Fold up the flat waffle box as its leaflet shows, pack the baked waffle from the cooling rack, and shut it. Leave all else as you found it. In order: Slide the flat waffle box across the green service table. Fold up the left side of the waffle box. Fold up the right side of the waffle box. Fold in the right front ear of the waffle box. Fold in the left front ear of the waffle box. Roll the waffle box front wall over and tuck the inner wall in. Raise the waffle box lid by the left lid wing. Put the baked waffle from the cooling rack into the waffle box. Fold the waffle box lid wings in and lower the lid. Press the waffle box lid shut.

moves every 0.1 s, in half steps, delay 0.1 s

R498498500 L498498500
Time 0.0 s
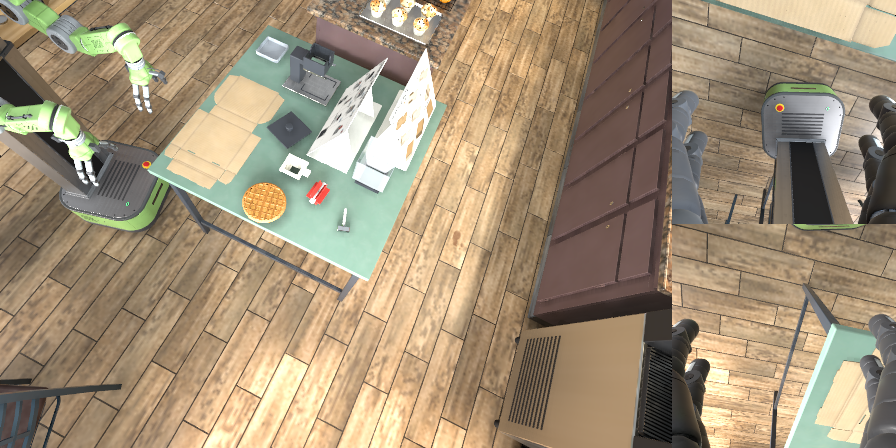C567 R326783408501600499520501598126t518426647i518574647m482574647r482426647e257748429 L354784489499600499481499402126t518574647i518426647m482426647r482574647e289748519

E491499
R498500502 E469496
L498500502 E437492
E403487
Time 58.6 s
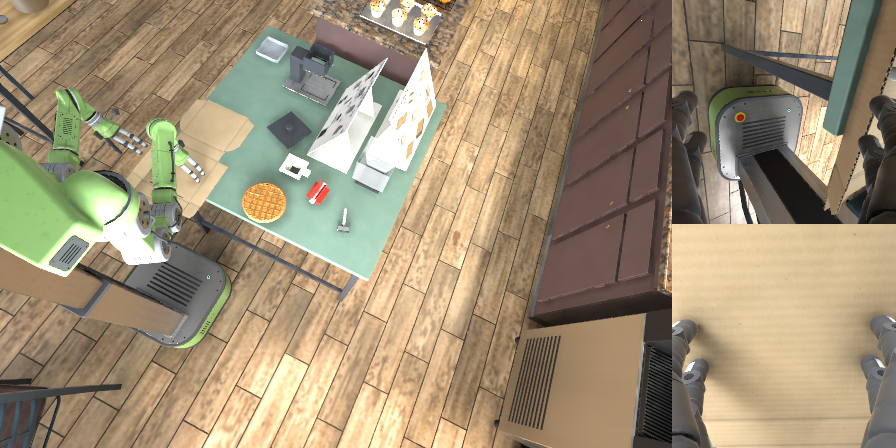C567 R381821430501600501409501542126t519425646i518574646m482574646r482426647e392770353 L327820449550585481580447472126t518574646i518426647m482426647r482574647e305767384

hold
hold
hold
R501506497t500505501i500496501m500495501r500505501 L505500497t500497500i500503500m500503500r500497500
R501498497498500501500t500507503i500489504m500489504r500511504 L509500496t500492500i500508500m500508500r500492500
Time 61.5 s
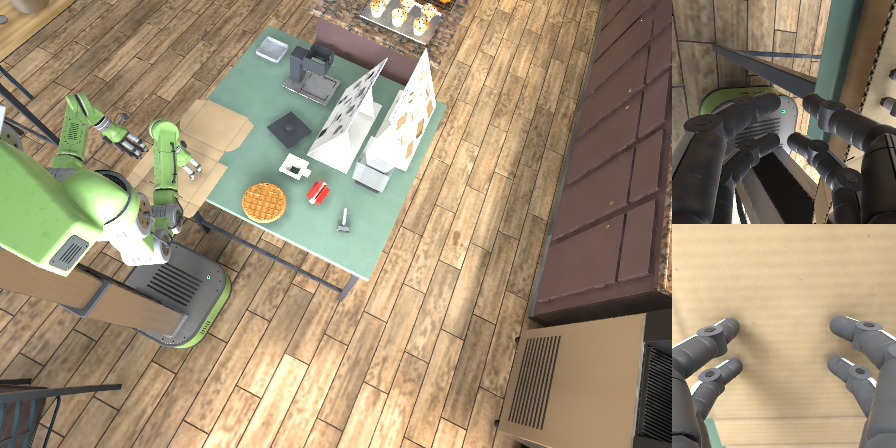C567 R384820428501600500409501542068t519459647i518543646m482544646r482455646e393770352 L335822445550584481579446471012t518519647i518491647m482491647r482509647e307769381

Rm500496500r500502501 Lt500494499i500505499m500505499r500495499
Ri500499500m500496500r500503501 Lt500494499
R503514496m500495501r500504501 Lt500495500m500503499r500497499
Ri500498501 Lt500496500
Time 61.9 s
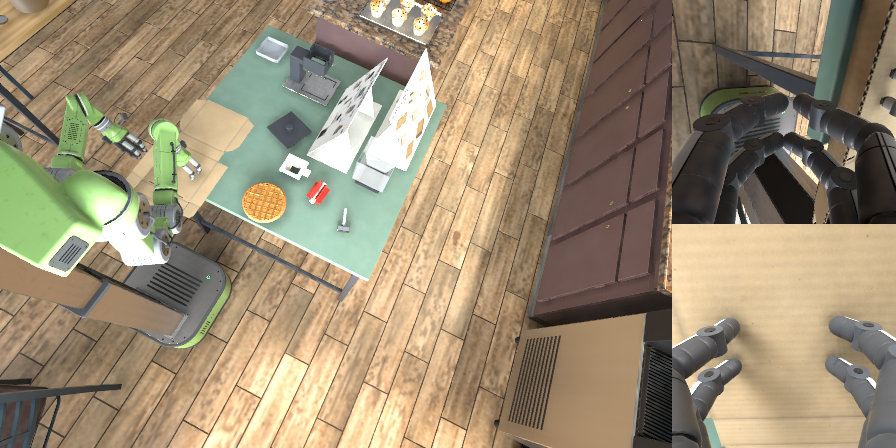C567 R383820428501600501409501542068t519459647i518542646m482543646r482455646e393770352 L335822445550584481579446471002t518513646i518495647m482493647r482507647e307769381

Rr500505501 Lt500496500
Rm500495500r500506501 Lt500495500
Rr500507501
Rr500508501 Lt500495500
Ri500497501m500497500r500509501 Lt500497498i500506498m500507497r500493497
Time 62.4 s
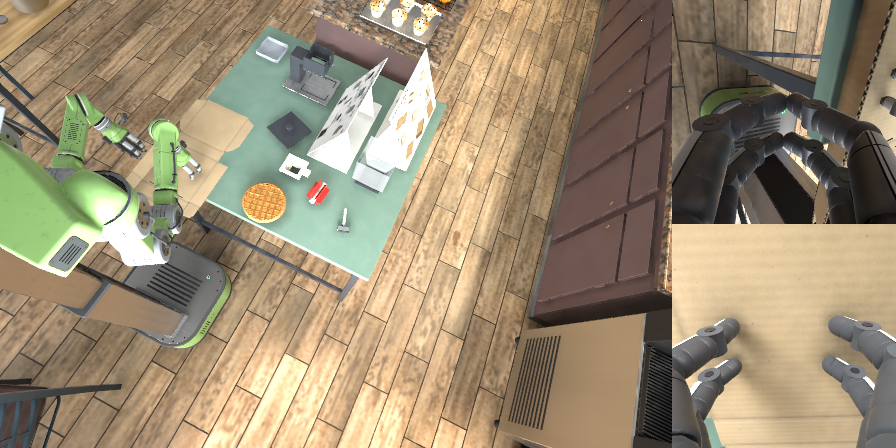C567 R383820428501600501410500543068t519459647i518542647m482540647r482455647e393770352 L335822445550584481579446471000t518508647i518495647m482493647r482507647e307769381

Ri500497500 Lt500489495i500517492m500518491r500481491
Rm500499500r500510500 Lt500481489i500530482m500530482r500469482
Ri500496500m500501500r500510500 Lt500474484i500536474m500538473r500462473
Rr500511500
Ri500495500 L508496498500502500500
Rm500501500r500512500 L516492497500504500500
Rm500502500 L521490497500506500500
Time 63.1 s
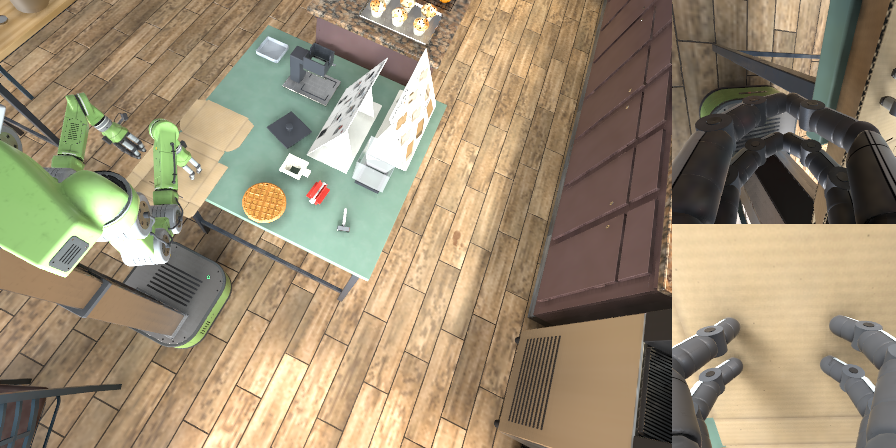C567 R384820428501600501410501543068t519459647i518543646m482539646r482456647e393770352 L336821445550584480579446470000t518506646i518497646m482495647r482504647e307768381

Ri500494501r500513500 L521490497500508500500
R500512496m500502501r500513500 L519490498500508500500
Ri500493501m500503501r500514500 L519490498500508500500
Rm500502500 L518488496
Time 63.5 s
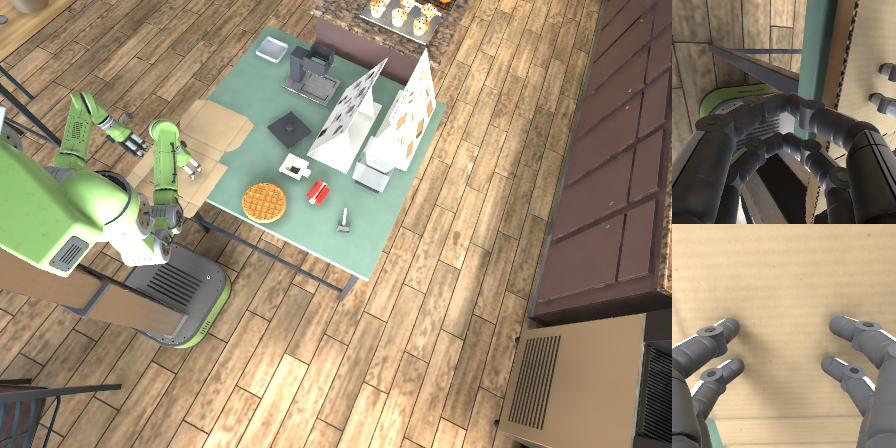C567 R384820428501600501410501543068t519459647i518543647m482540647r482459647e393770352 L340820444549584478577446467000t518506646i518497646m482495647r482504647e307768381

Rr500508500 L516488492
R500514496r500507500 L517488490
Ri500493500r500506500 L520490491
Rm500499500 L521492492
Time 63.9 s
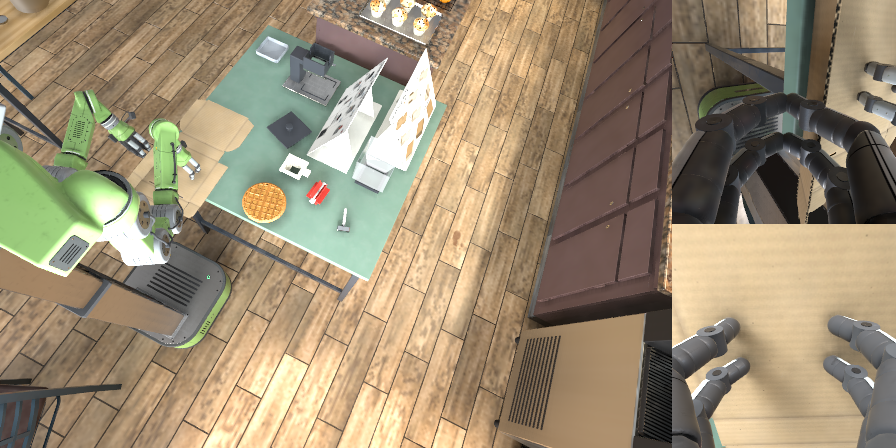C567 R383820429501600501410500543067t519459647i518542647m482542647r482462646e393770352 L343817443549584477577446465000t518506646i518497646m482495647r482504647e308768381

Rm500499500r500505500 L519494493
L513496494
Ri500494500r500504501
hold
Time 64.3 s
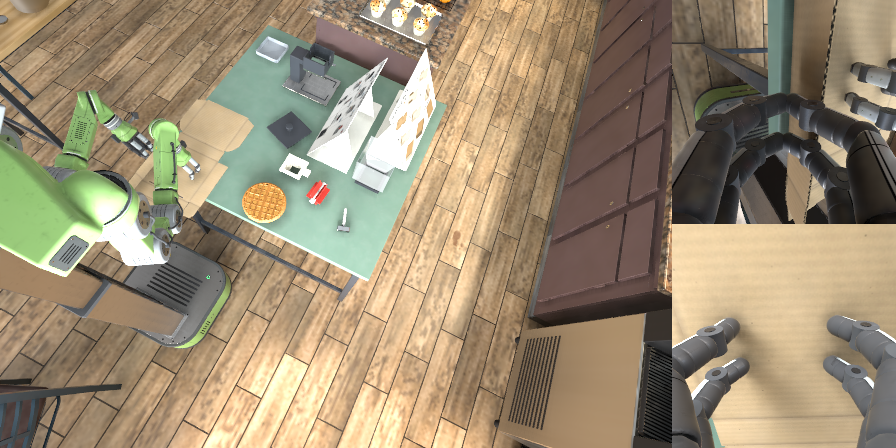C567 R383820429501600501410500543066t519459647i518541647m482541647r482462646e393770352 L346816442549584477577446465000t518506646i518497646m482495647r482504647e308768380

Rr500503501
hold
Rr500502501
hold
Rr500501501
hold
Rr500500501
hold
L506500495501500502500
Rr500499501 L510500493
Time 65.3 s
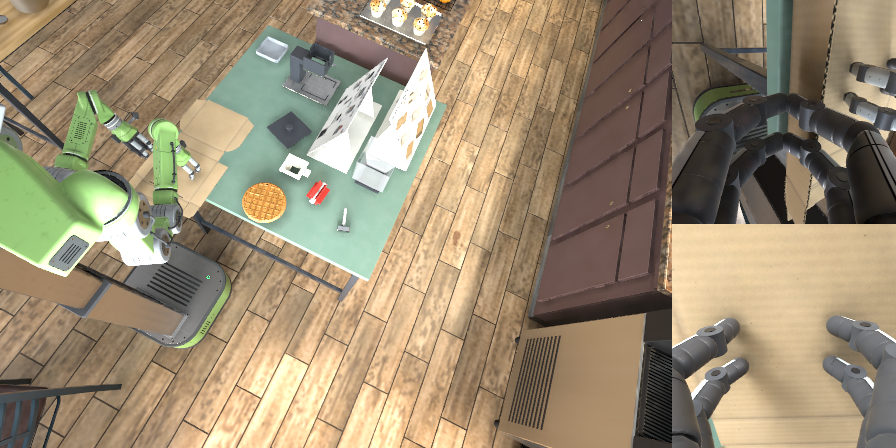C567 R383820429501600501410501543066t519459647i518541647m482541647r482461647e393770352 L347816442549584477577446465000t518506646i518497646m482495647r482504647e308768380

Ri500495500 L513502489
Rr500498501 L513502489
L515502489
L517500490
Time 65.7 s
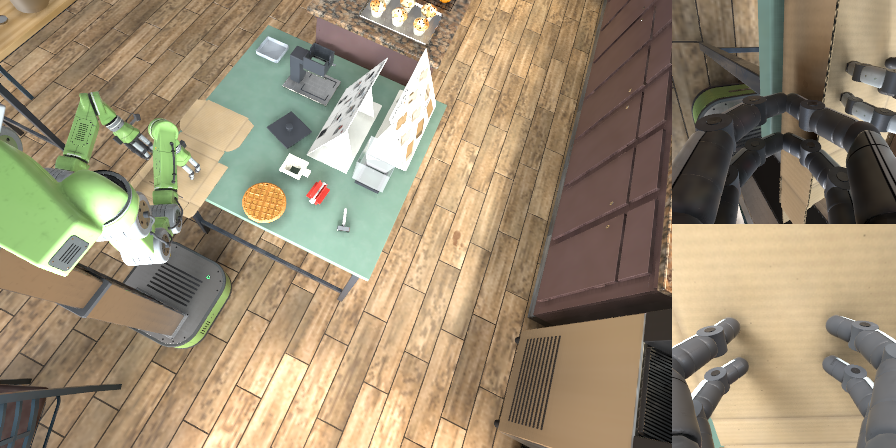C567 R383820429501600501410501543066t519459647i518540647m482541647r482461646e393770352 L348816440548585477577447465000t518506646i518497646m482495647r482504647e308768379

Rr500497501 L520500491
Ri500496500m500501500 L520502491
L520502491
Rr500497501 L518502491
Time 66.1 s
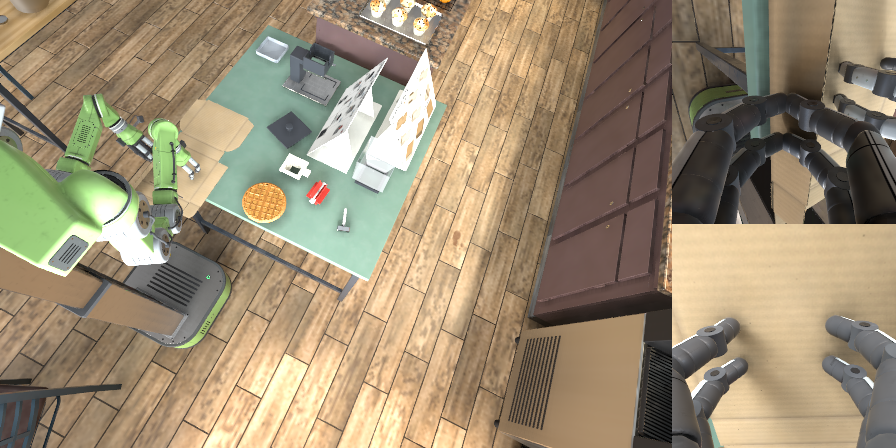C567 R383820429501600501410501543064t519459647i518539646m482540646r482460646e393770352 L352816438548585477577447465000t518505645i518496646m482495647r482504647e309769377

L518506491
Ri500499501 L519508489
L519510489
R504514494i500501501m500502501 L517512490
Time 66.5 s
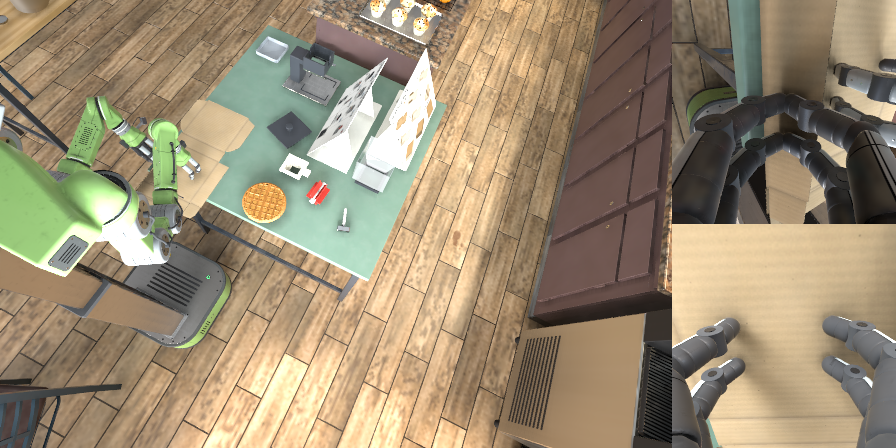C567 R383820429501600501409501543063t519459647i518537646m482540646r482458647e393770352 L355817437548585477577447465000t518505645i518496646m482495647r482504646e309769376

L512510492
Ri500503501
Ri500503500m500502500
Ri500504500r500500501
hold
Ri500505501r500500501
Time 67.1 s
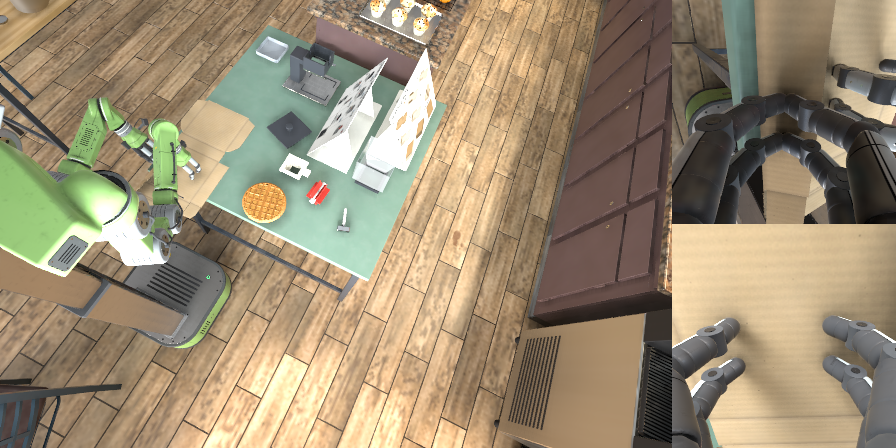C567 R383820429501600501409501543063t519459647i518538646m482541647r482458646e393770352 L355818437548585477577447465000t518505645i518496646m482495647r482504646e309770376

hold
Ri500506501r500500501
hold
Ri500507501
Rr500500501 L508508494
Ri500508501 L512510492
L516512492
Ri500509501 L520514491497502499500
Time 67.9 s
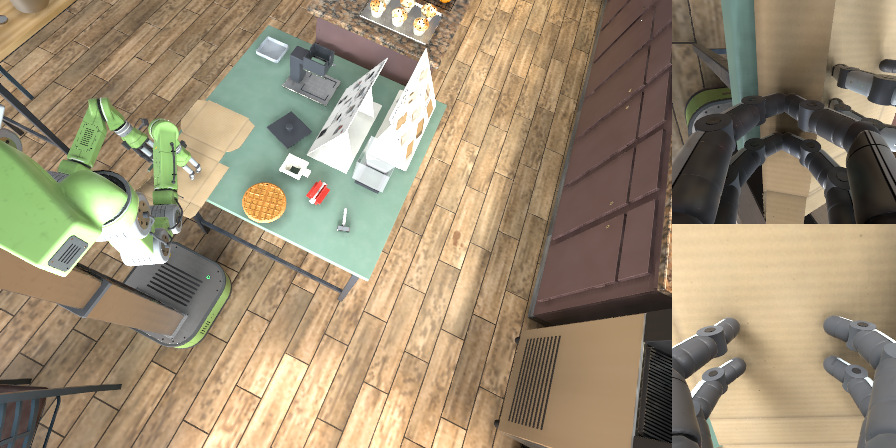C567 R383820428501600501409501542064t519459647i518538646m482541646r482459647e393770352 L356818437548585478577447465000t518505645i518496646m482495647r482504646e309770376

Rr500502501e501502497 L519516489e501518497
Ri500509501r500504501 L515516490
Ri500510501r500506500
Rr500507500
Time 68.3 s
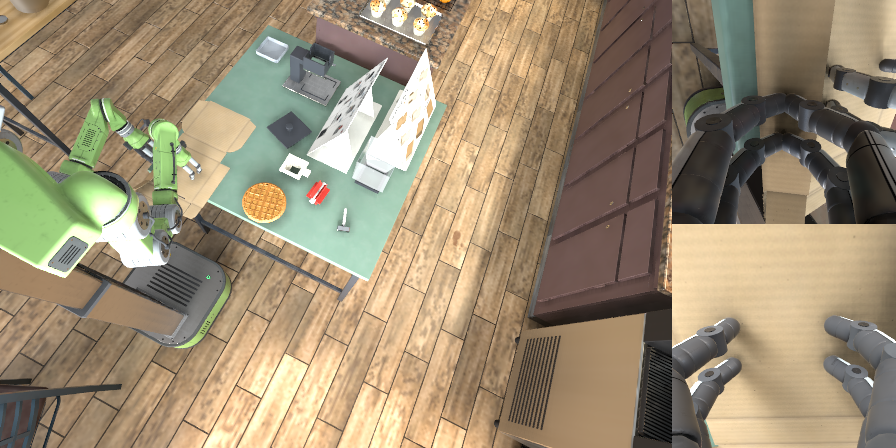C567 R384820428501600501409501542064t519459647i518539646m482542647r482455647e393770352 L357818436548585477577447464000t518505645i518496646m482495647r482504646e309771377

Rm500500501r500508500
Ri500511501r500509500
Rr500509500
Ri500510500r500509500
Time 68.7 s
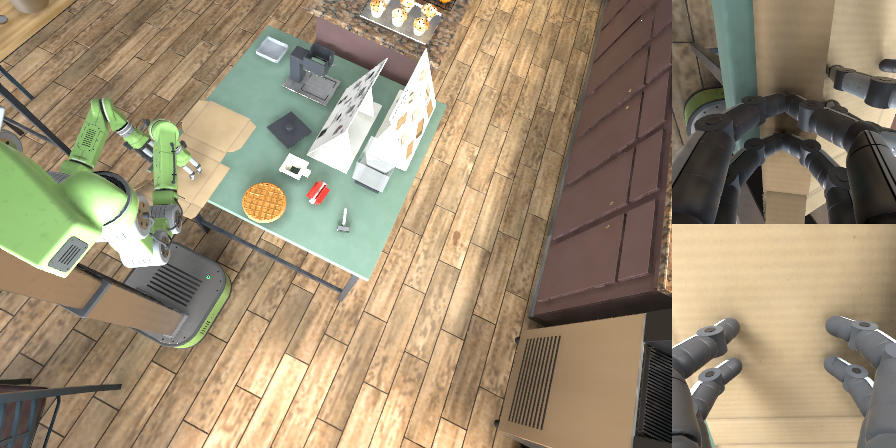C567 R384820428501600501409501542066t519459647i518541647m482542647r482456647e393770352 L357818436548585477577447464000t518505645i518496646m482495647r482504646e309771377

Ri500508500r500508500
Rm500499500r500508500
Ri500503500
Ri500501500r500508500
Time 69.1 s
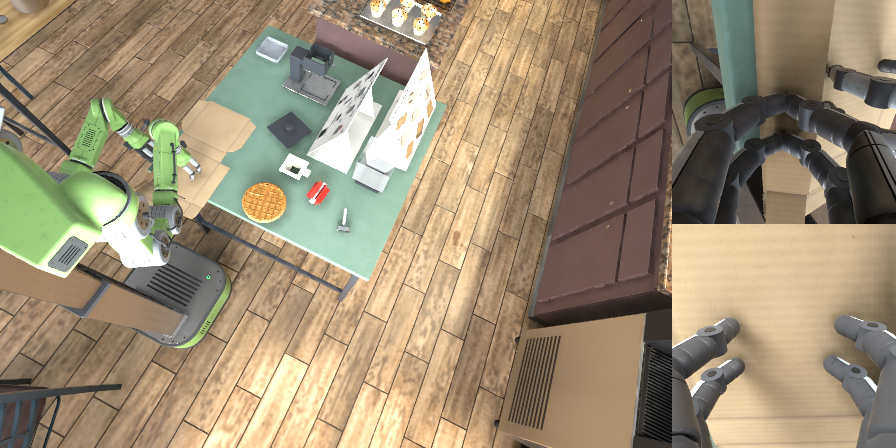C567 R384820428501600501410500543072t519459647i518547647m482541647r482458646e393770352 L357818436548585477577447464000t518505645i518496646m482495647r482504646e309771377

Ri500499500r500508500
hold
Ri500498500r500509500 L503512496
Ri500497500 L492506502499498498500
Rt500501500i500499500m500499500r500507500 L479500508
Rt500505499i500493500m500492499r500508500 L470496512
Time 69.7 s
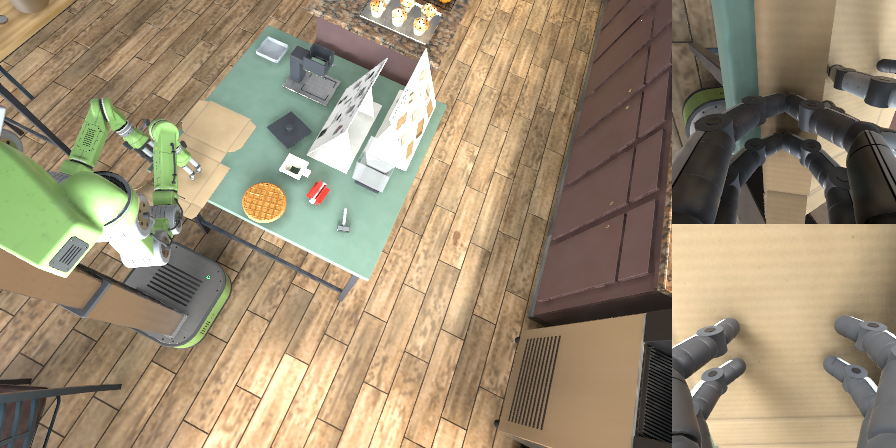C567 R384820428501600501410500543072t519459647i518547646m482542647r482459646e393770352 L356818436549584476577446465000t518505645i518496646m482495647r482504646e309771377

Rt500509499i500487500m500486499r500512499 L468498513
Rt500509499i500485499m500485498r500514499 L470500512
Rt500496501i500494501m500505501r500500501 L473500513
Rt500492501m500510501r500494501 L476498514
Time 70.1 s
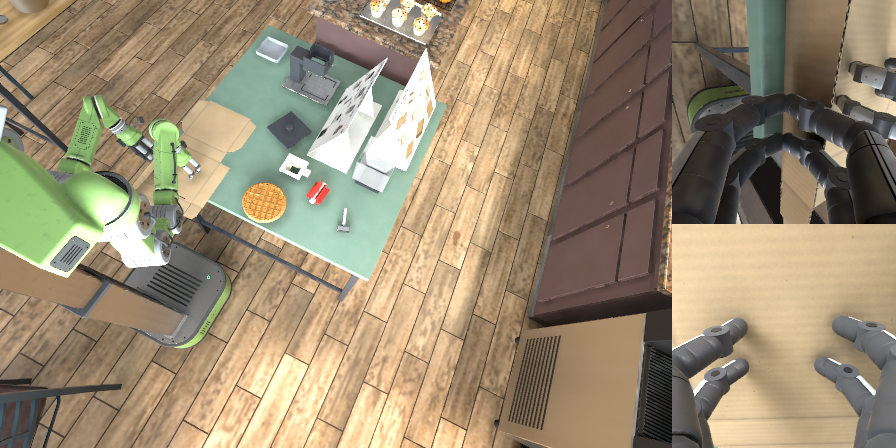C567 R383820428500600501410500543059t519467646i518543646m482530645r482466645e393770352 L349818439549584477576445465000t518506645i518496646m482495647r482504646e308770378

Rt500490501i500498501r500491502 L484498508
Rt500492500m500507500r500490501
R504516494t500494500m500506500r500490501
Rr500489501
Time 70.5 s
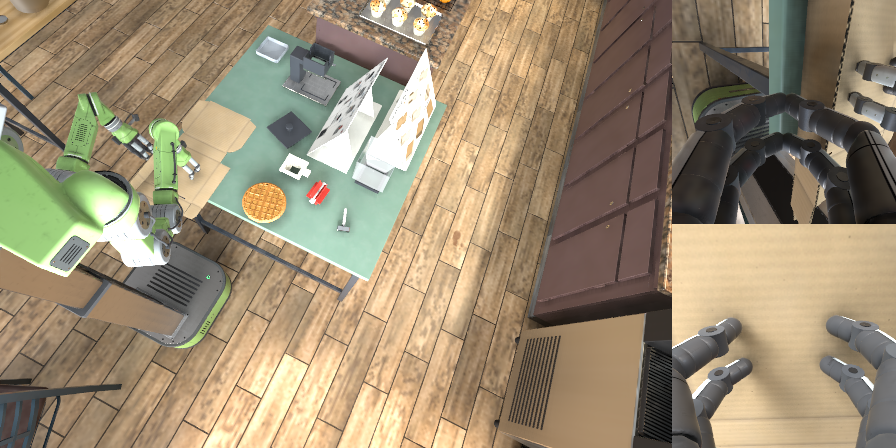C567 R383820429500600501410500543065t519459647i518540646m482539646r482465646e393770352 L346818441549584477576446466000t518506645i518496646m482495647r482504646e308770379

Rr500488502
Rm500502501r500487502
Rt499500501i500500501r500486502
Rt500502501m500500501r500485502 L504498498
Rt500503500m500499500r500485501
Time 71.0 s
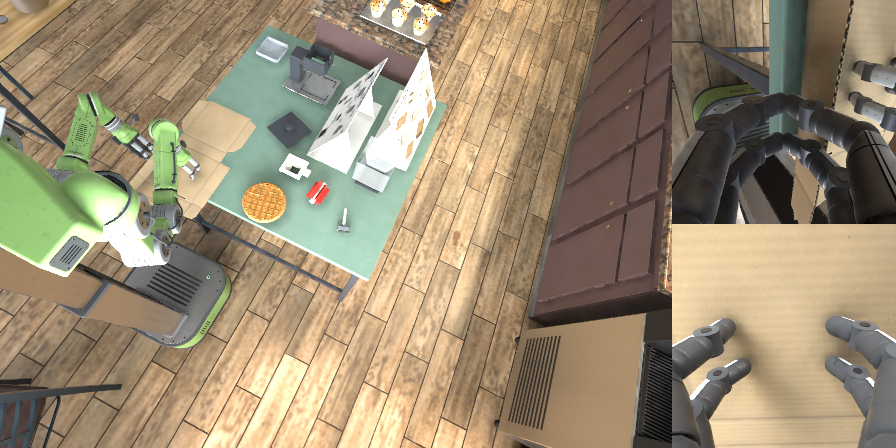C567 R383820429501600501409500542068t519456647i518540646m482543647r482463646e393770352 L346818441549584477577446465000t518506645i518496646m482495647r482504646e308770379

R504516494r500485501
Rt500503499r500485501
Ri500501501m500499500r500486501
R505510493m500499500r500486501 L502496499t500478487i500533477m500535476r500466477
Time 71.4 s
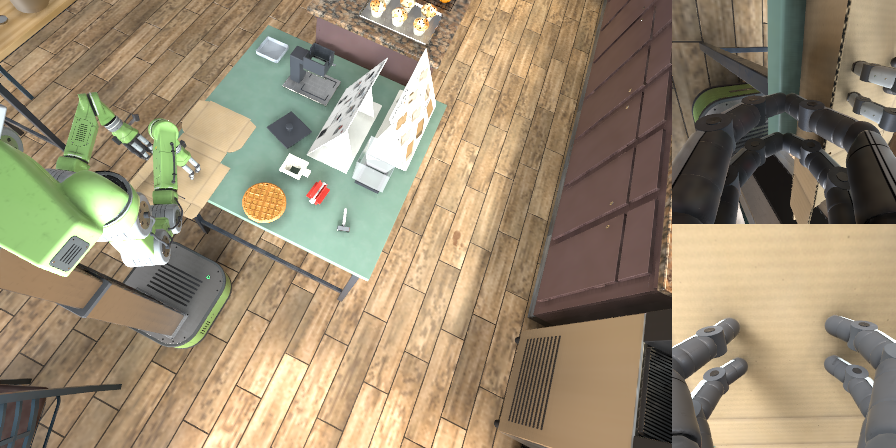C567 R383820429501600501409500542065t518459646i518540647m482542647r482460646e393770352 L346817441549584477577446465000t518506645i518496646m482495647r482504646e308770379

R506502495r500486501 L501484502502500504500t500487493i500521487m500522487r500479487
R505492493t500499500i500502500 L501476502503500507500t500500499i500501497m500503497r500498497
R505482491r500494500 L501474497503500507500t500505501i500493500m500494500r500507500
R506476488r500506500 L500474496503500507500i500493501
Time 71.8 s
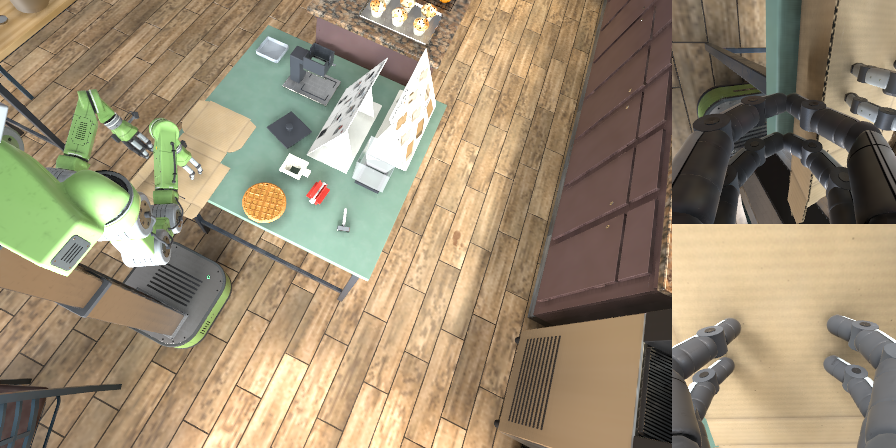C567 R384819428501600500409501542066t518459646i518541647m482542647r482447647e393769352 L347814442546586478578449465000t518507646i518495646m482494646r482506646e308769379

R508478485i500499499r500511499 L500472496503502505500t500505501i500493501m500494501r500506501
R513482481499500503500r500511499 L502474499503502505500t500505501i500494501m500495501r500505501
R518486473500500504500 L504476500503500507500t500504500m500496500r500504500
R521488470503502505500 L513478500504500509500t500504500i500496500m500496500r500504500
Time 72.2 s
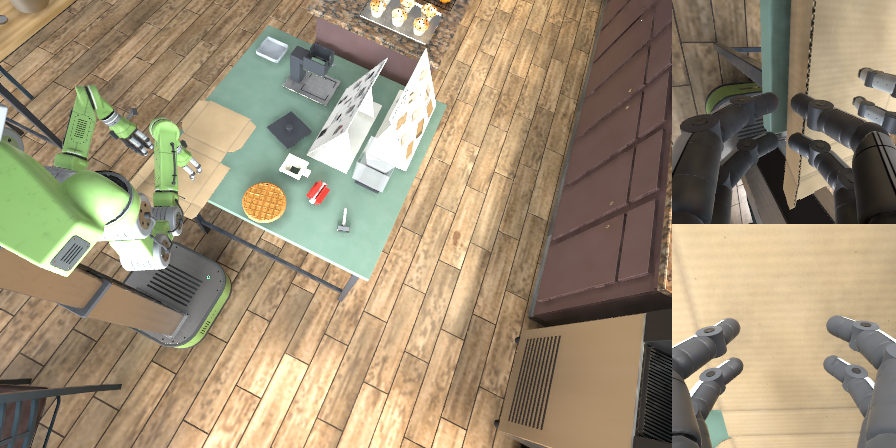C567 R386815425499600500409499542066t518459646i518541646m482542647r482457647e394768350 L346809441542588480580453463010t518513647i518487647m482488647r482512647e309767379

R522488467503502505500 L527480500507500514500t500507500i500492500m500492500r500508500
R524488466503500505500 L538482500507500519500t500503500i500496500m500496500r500504500
R524486466 L545484501509500520500t500507500i500492500m500492500r500508500
R524488466500500504500 L547488502509500520500t500503500i500497500m500497500r500503500
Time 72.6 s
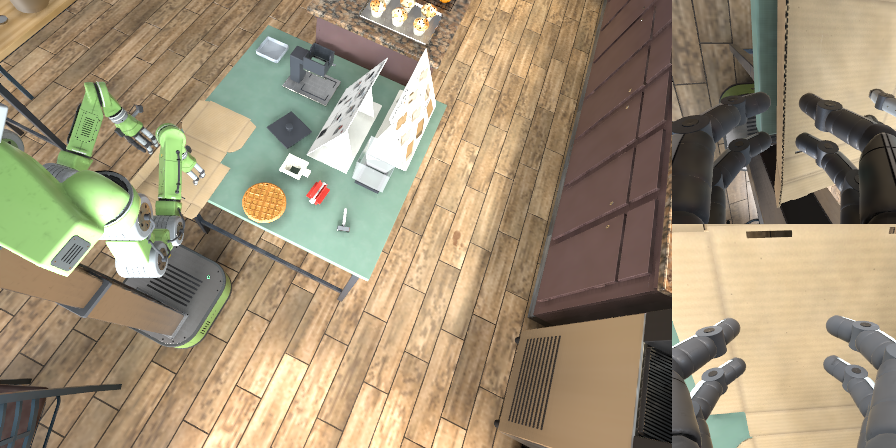C567 R391812418495600502410495543066t518459646i518541646m482542647r482458646e395769342 L352805442532593484585464461021t518519647i518481647m482482647r482518647e310765380

R524490466501500506500 L550492503509500520500t500508500i500492500m500492500r500508500
R524490466503500505500 L549494501509500518500t500503500i500497500m500497500r500503500
R524490466502500504500 L547500495507500514500t500507500i500492500m500492500r500508500
R523494465502500504500 L545504492506500513500t500502500i500497500m500497500r500503500
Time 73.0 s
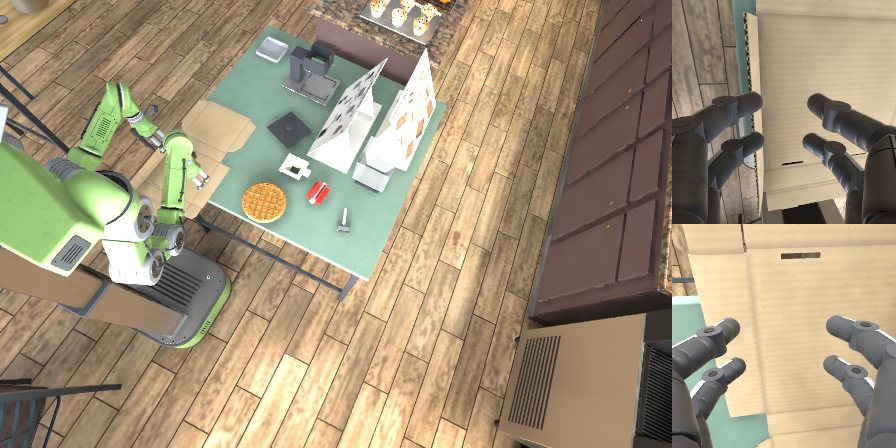C567 R396810411491600504410490543066t518459646i518541646m482542647r482458646e396769335 L362804443518598491589480459034t518525647i518475647m482475647r482525647e315764384

R527498463503500505500 L545508492506500513500t500507500i500492500m500492500r500508500
R529502464503500505500 L545510492508500512500t500503500i500497500m500497500r500503500
R529504464501500506500 L545510492508500512500t500507500i500493500m500492500r500508500
R521504470 L536508492504500509500t500508500i500491500m500491500r500509500
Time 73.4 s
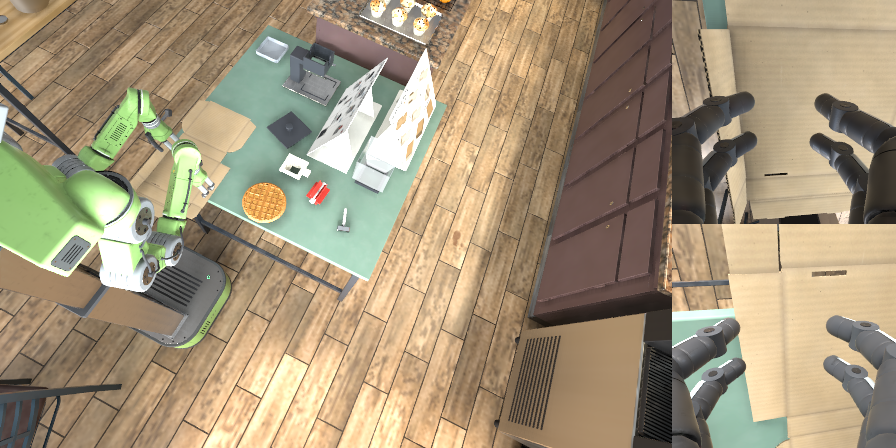C567 R402810403487599506411485542066t518459646i518541646m482542647r482458646e396769326 L373806441507600496591492458047t518532647i518469647m482469647r482531647e322764387

R510502484501500502500 L520502495i500492500
R502502495
hold
R502500495 L502502499503500501500t500503500i500498500m500498500r500502500
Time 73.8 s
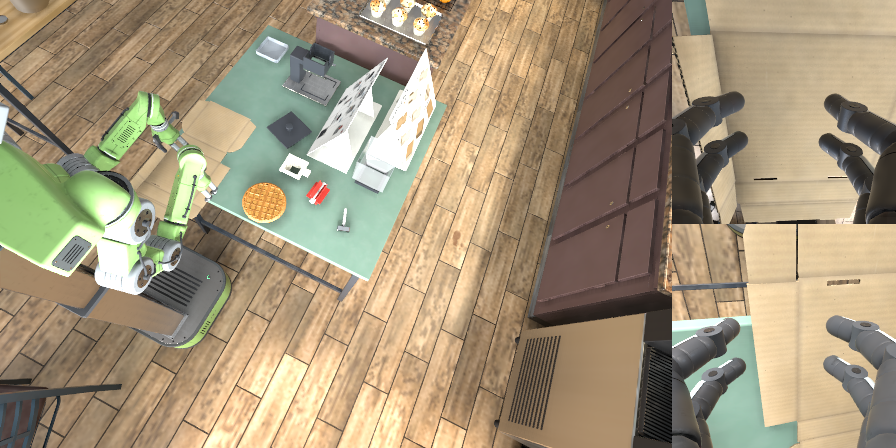C567 R404810401486599507411484542066t518459646i518541646m482542647r482458646e395769324 L376806441505600496591494458061t518539647i518461647m482461647r482539647e323763387

R516502481501500502500 L517508494503500507500i500498500
R526504470503500505500 L527514492504500509500
R529504464503500505500 L524520491
R528506462503500505500 L514528493
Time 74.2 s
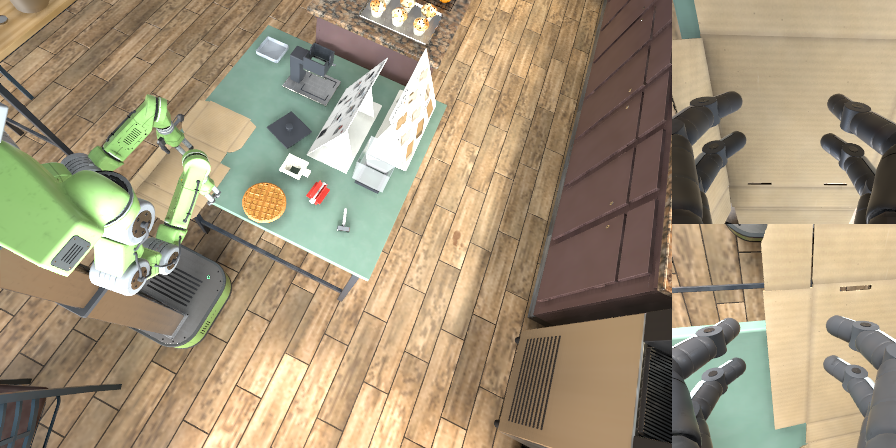C567 R407811397483598508411481542066t518459646i518541646m482542647r482458646e395769322 L379809440501600499591499458065t518541647i518460647m482460647r482540647e326763388

R528506462503500505500 L505530497
R527506463503500505500 L501534497
R528504462502500504500 L501534497
R525502468502500504500 L501526497
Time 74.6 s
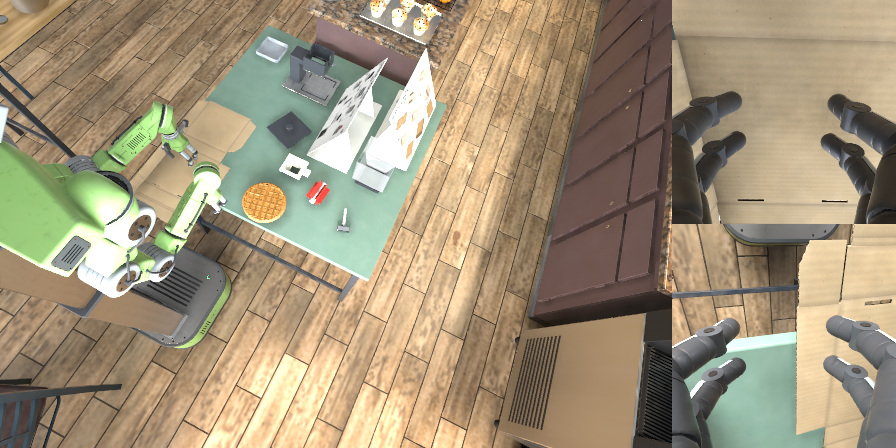C567 R413812389479597510412476542066t518459646i518541646m482542647r482458646e391768317 L381816439501600499591499458066t518541647i518459647m482460647r482540647e327766388

R514502482 L501512497
hold
hold
hold
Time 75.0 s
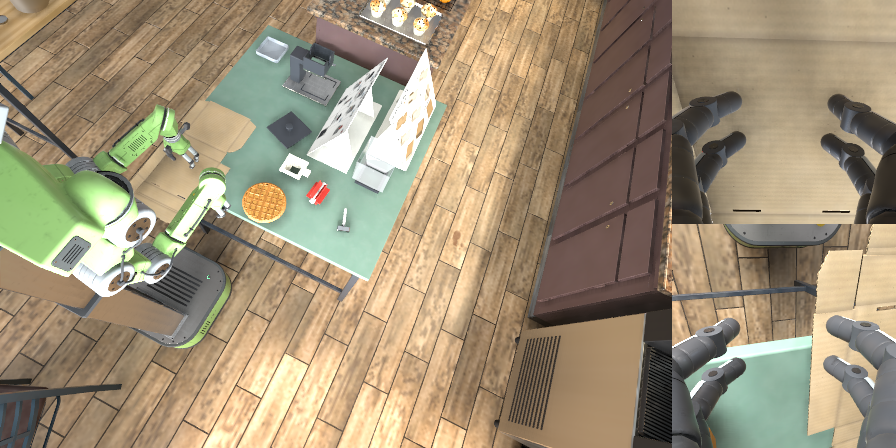C567 R416812386477597511413475542066t518459646i518541646m482542647r482458646e389768316 L381819439501600499591499458066t518541647i518459647m482460647r482540647e326768387

hold
hold
L495498498
R497500499
hold
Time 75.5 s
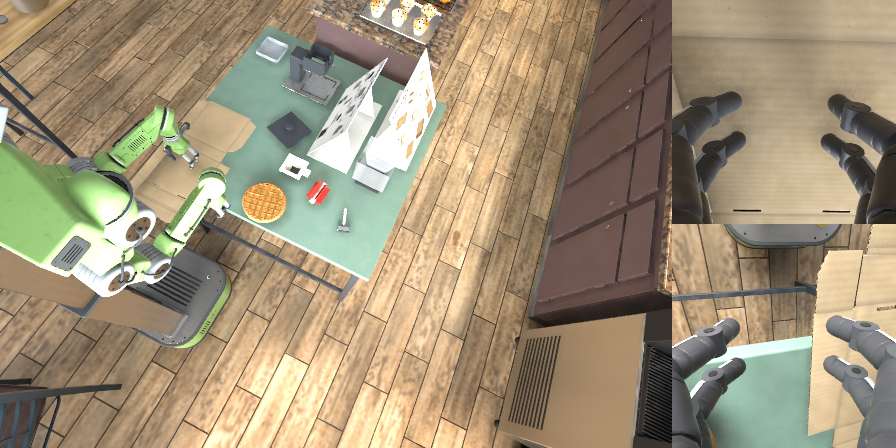C567 R416812386478597510412475542066t518459646i518541646m482542647r482458646e389768316 L381818439501600499591499458066t518541647i518459647m482460647r482540647e326768387

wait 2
Rt500502501i500500501m500499501r500501501
Rt500519504i500498504m500495503r500505503
Rt500542504i500485508m500484507r500516507
Rt500561494i500472508m500473508r500527508
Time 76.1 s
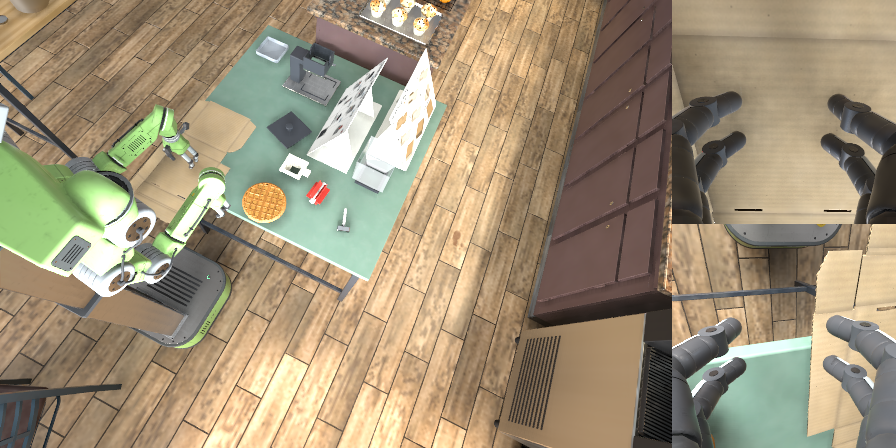C567 R416813386478597510412475542056t518468649i518541649m482540649r482460648e389768316 L381818439501600499591499458066t518541647i518459647m482460647r482540647e326768387

Rt500563481i500471505m500472506r500528506
Rm500479502
Rt500523486m500486499
Rt499515490i500477497m500494499r500508498
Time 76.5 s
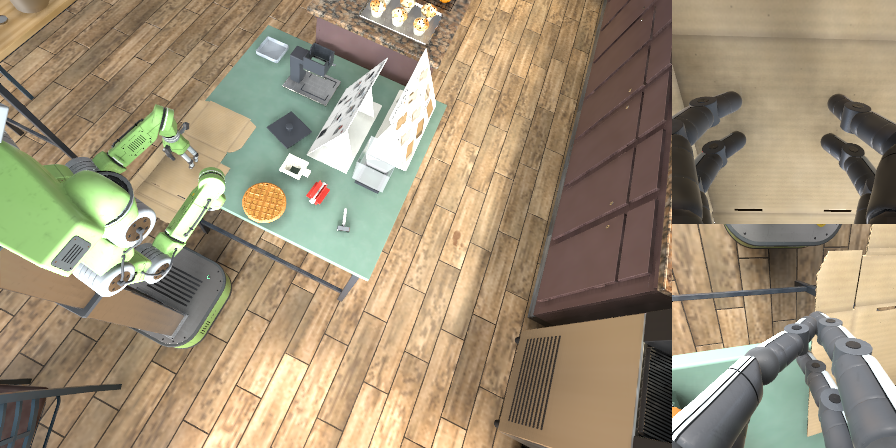C567 R416813386478597510412475542000t518522644i518530658m482513656r482487656e389768316 L381818439501600499591499458066t518541647i518459647m482460647r482540647e326768387

Rt496507496i500473491m500489493r500507493
Rt491497500i500474476m500494481r500506479
Rt486484502i500480459m500500462r500500463
Rt487480503i500484455m500505459r500497458
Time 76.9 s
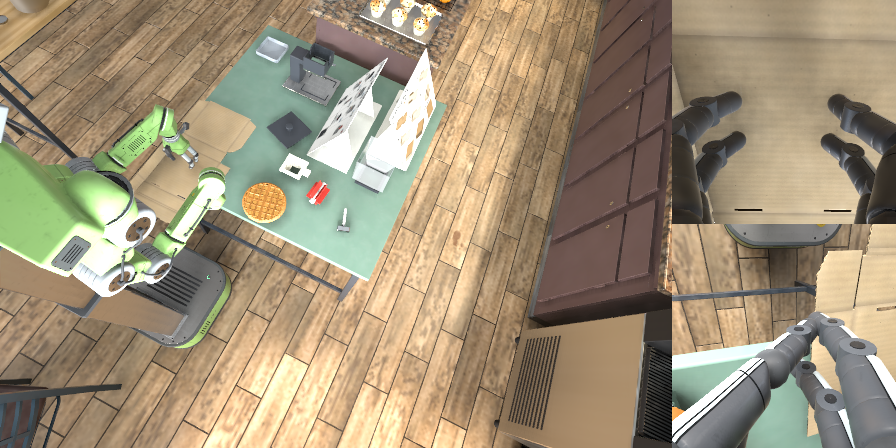C567 R416813386478597510412475542000t515520646i518526654m482505651r482493650e389768316 L381818439501600499591499458066t518541647i518459647m482460647r482540647e326768387

Rt492485502i500488463m500504471r500497473
Rt496494499i500501484m500504488r500496489
Rt497498499i500502495m500503497r500497497
Rm500502496r500498496
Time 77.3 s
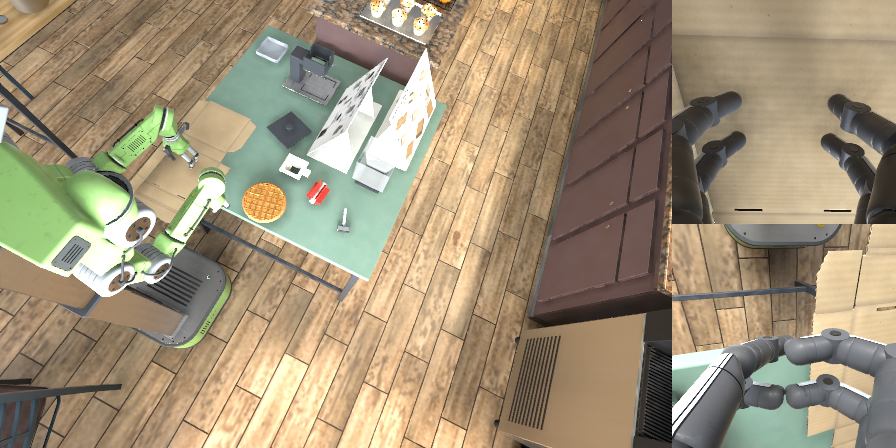C567 R416813386478597510412475542000t501502647i518510609m482509612r482491612e389768316 L381818439501600499591499458066t518541647i518459647m482460647r482540647e326768387

L499502498
Rt500499500i500501500 L499506498
L499510498
L498512501
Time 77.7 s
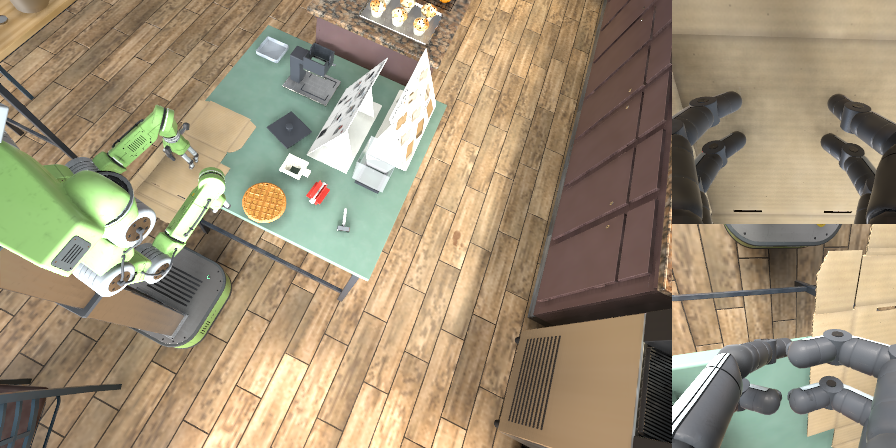C567 R416813386478597510412475542000t500501647i518511608m482511608r482489608e389768316 L381819439501600499591499458066t518541647i518459647m482460647r482540647e326768387

L497514499
L499514498
L499518498m500499500
Lr500501500
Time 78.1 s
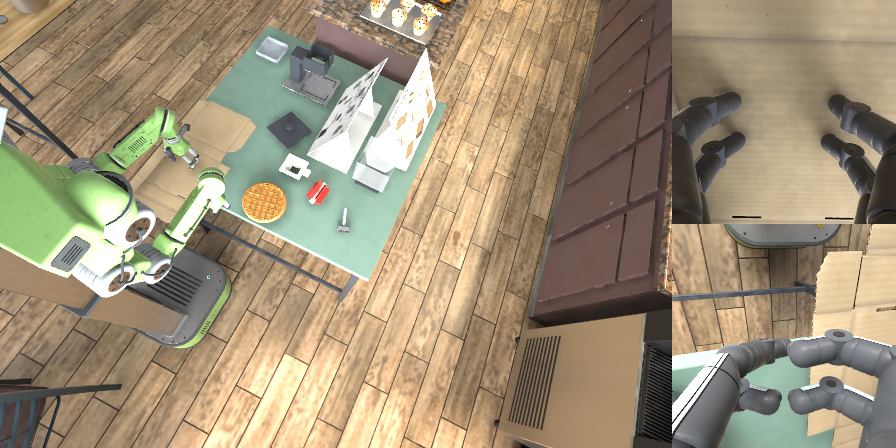C567 R416812385478597511412475542000t500500647i518511608m482511608r482489608e389768316 L381821439501600499591499458066t518541647i518459647m482459646r482540646e326768387

Lr500502500
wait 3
Lr500503501
L497518499
hold
hold
R495510507 Lt500500499r500504502
